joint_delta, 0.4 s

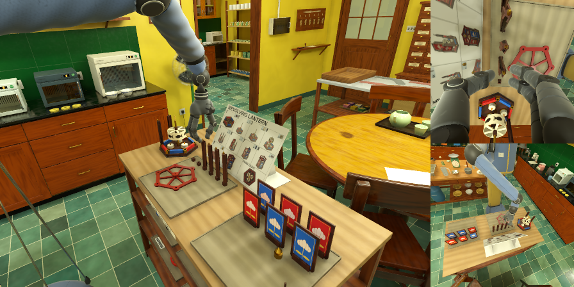R joints 99 24 -127 80 -62 16 -33, 874 -205 188, -6 -1 -100, -100 2 6, 28, tips 0 -26 177, 15 25 178, -15 24 179. Torso joints 900. Base. Camera 307 -1088 679, 52 72 -45, 80 -60 -5

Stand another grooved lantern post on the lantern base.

R449501524473501466481487t500509498i500492498m500491497 T498 B500500500
